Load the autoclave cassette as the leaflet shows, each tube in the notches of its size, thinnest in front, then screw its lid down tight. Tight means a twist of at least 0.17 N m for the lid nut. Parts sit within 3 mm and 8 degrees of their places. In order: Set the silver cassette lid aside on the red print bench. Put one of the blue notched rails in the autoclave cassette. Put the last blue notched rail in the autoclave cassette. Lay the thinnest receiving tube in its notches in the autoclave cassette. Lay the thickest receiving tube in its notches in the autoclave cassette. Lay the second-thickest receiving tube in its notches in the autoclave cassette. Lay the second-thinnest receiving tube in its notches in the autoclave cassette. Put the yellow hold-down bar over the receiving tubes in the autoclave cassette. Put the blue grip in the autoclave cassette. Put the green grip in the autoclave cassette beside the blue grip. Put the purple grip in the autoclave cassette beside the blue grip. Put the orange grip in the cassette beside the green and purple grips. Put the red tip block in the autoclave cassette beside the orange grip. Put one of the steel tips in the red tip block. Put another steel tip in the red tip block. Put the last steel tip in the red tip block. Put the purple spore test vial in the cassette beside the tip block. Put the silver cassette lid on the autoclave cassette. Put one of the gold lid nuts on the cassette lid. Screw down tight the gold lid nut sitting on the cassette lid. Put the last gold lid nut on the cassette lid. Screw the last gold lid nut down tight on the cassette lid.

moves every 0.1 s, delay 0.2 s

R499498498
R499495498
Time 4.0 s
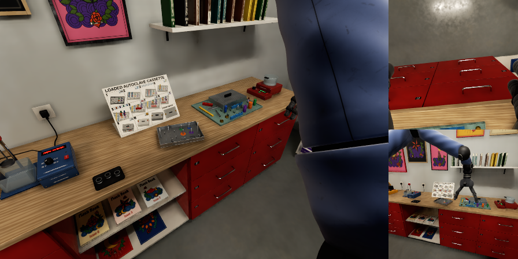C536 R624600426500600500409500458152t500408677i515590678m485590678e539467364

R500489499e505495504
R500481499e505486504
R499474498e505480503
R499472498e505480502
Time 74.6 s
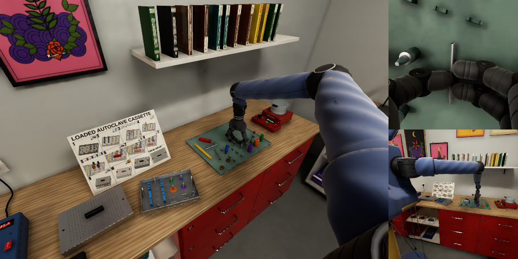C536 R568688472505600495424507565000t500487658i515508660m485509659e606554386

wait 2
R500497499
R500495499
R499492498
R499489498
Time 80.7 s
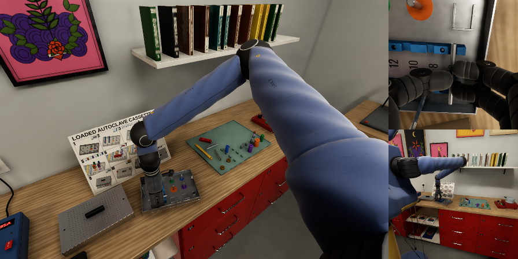C536 R460681368500600500529500404000t500488659i515508660m485509660e547539396

R501501498
R500502498
R499502499
R499502499
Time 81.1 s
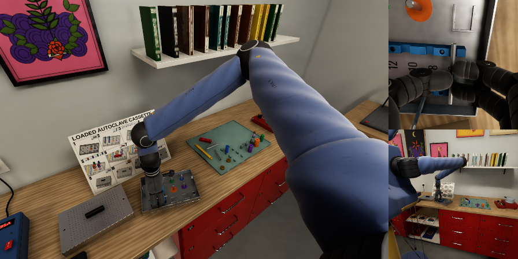C536 R460682368500600500529500404000t500488659i515508660m485509660e548540396

R500502499
R500501499
R500500499
hold
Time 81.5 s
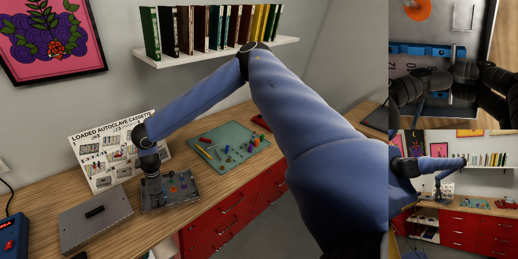C536 R460683368500600500529500404000t500488659i515508660m485509660e547541397

hold
Rt500502499i500497499m500499500
Rt500501500i500499500m500499500
Rt500498500i500502500m500502500
Rt500497500i500503500m500503500
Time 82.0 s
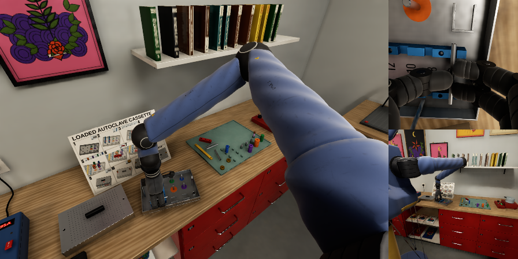C536 R460683368500600500529500404000t500488659i515508660m485509660e547541397

Rt500495500i500505500m500505500
Rt500498500i500505500m500504500
Rt500499500m500503500
hold
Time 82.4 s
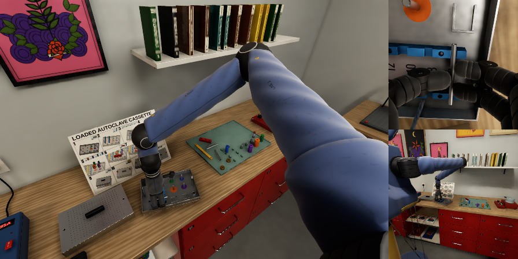C536 R460684368500600500529500404004t500485659i515511660m485511660e547541397

hold
hold
R500494498e500495499
R500485498
R503475502501501500500
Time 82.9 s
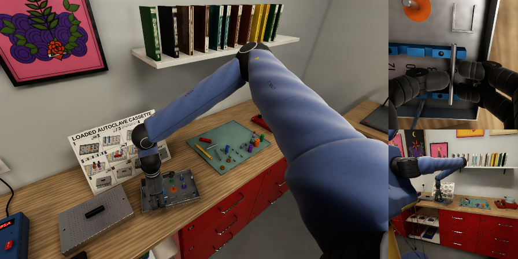C536 R460683368500600500529500404008t500484659i515515660m485514660e547541397

R510467508500502500500
R521467518500507500500t500496500i500504500m500505500
R533473529500515500500e547485495
R543482537500523500500e555493494
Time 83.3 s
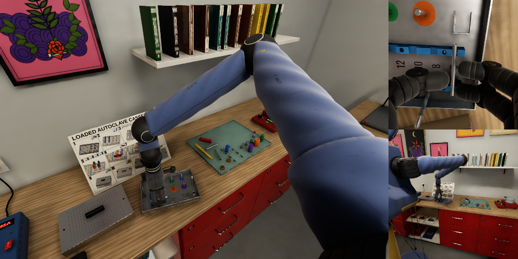C536 R462674370500600500528500404008t500484659i515515660m485514660e552534396

R548491541499529499500e558501493
R550498544500533499500e556508492
R548501544500535499500e550510491
R548500543500535499500e550508489
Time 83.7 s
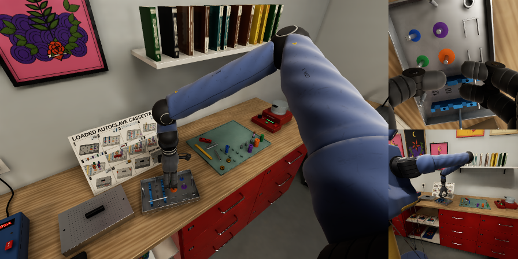C536 R478667384499600500498500400016t500480659i515518660m485519660e574530393

R548499543501534500500e545510488
R549498544501534499500e544509487
R550497543501534499500e539508487
R549498542501534499500e536510487
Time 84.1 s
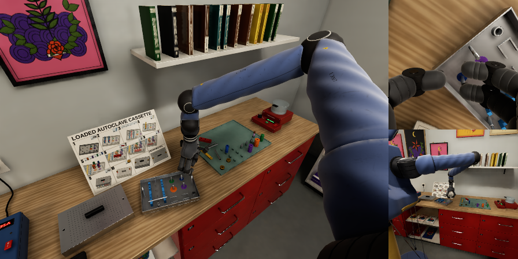C536 R499667403500600499450499414017t500480659i515519660m485519660e595533388

R548498542501534500500e530509488
R544500539501530500500e524510490
R539499535501523499500e519508492
R532501529501515499500e512507495
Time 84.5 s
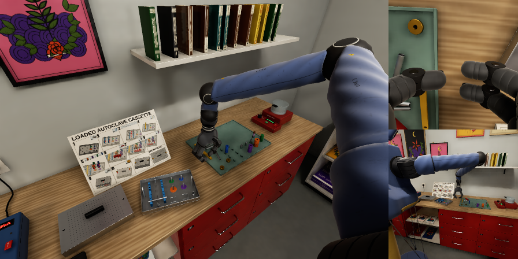C536 R519667422499600499414499448017t500480659i515519660m485519660e610536383

R525505524501509499500e506507498
R517508517e502507500
R509508509500501500500e500507501
R503505504
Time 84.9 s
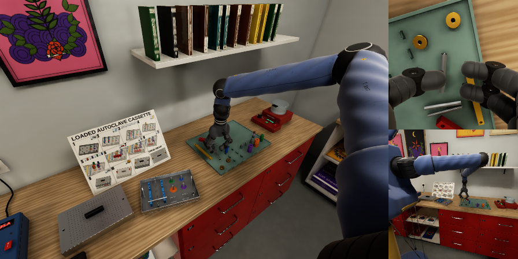C536 R533669435500600500404500472017t500480659i515519660m485519660e616539380

hold
R499499499501500499500
hold
hold
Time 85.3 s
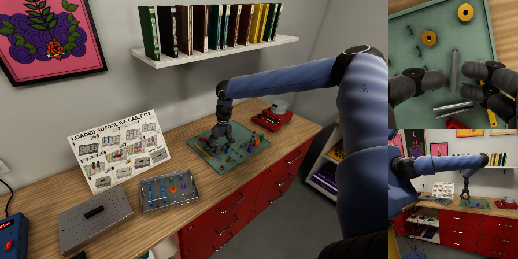C536 R536672438500600499404499473017t500480659i515519660m485519660e616540380

hold
R499506499
R498515498
R498523498
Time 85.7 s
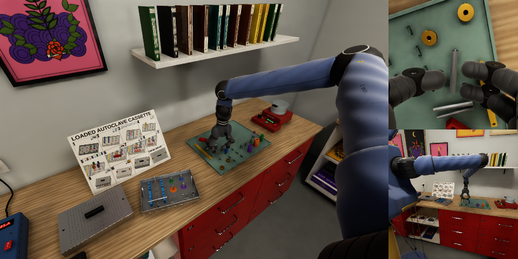C536 R536672438500600500404500473017t500480659i515519660m485519660e616540380

R498526498
R498522498
R498516498e496508503
R499509499e497504502
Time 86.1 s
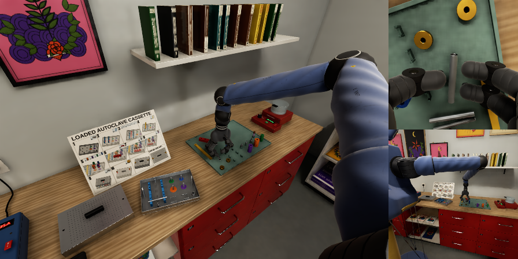C536 R535681438501600499404500473017t500480659i515519660m485519660e614545382

R499507499
hold
R500500498
R500499498
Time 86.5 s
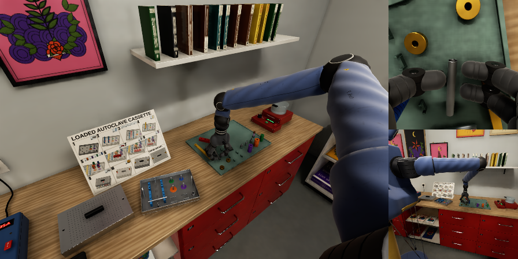C536 R535686438500600500404500473017t500480659i515519660m485519660e612547383

Rt500507500i500495500m500495500
hold
Ri500495500m500495500
Rt500504500i500495500m500495500
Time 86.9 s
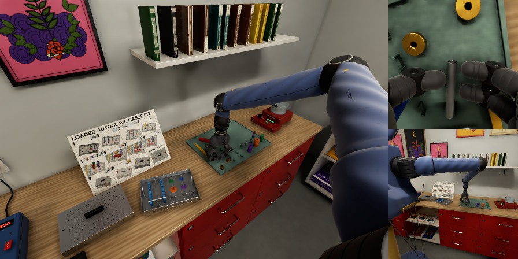C536 R535687438500600500404500473014t500481659i515518660m485518660e612547383

Rt500498500i500500499m500495500
Rm500495500
Rt500501498i500498499m500499499
Rt500504498i500496499m500500499
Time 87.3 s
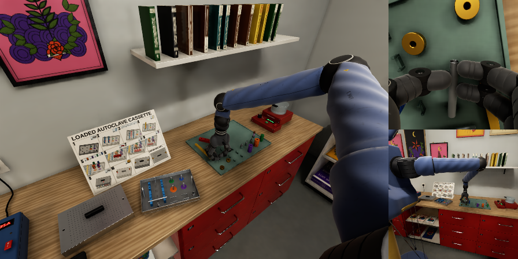C536 R535687438500600500404500473005t500486659i515514661m485514661e612547383

Rm500499498
Rm500498499
hold
R500495498m500497499
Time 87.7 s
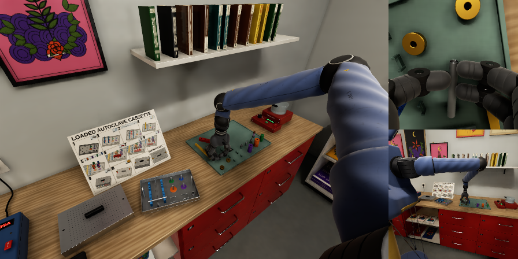C536 R535687438500600500404500473005t500486658i515513660m485513660e612547383

R499488498t500504498i500496498
R493478496500498500500
R484471490500496500500
R471472482500489500500e488484504
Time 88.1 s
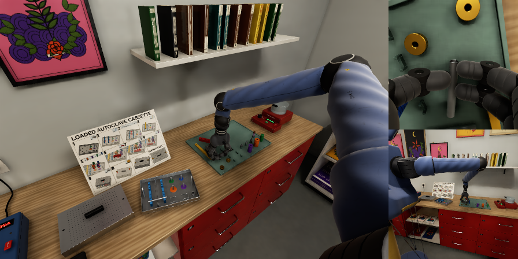C536 R535685438500600500404500473005t500486658i515513660m485513660e613546382

R456478475500478500500
R446486470500469500500
R443493466500464500500e461493515
R444498464500462500500e457493515
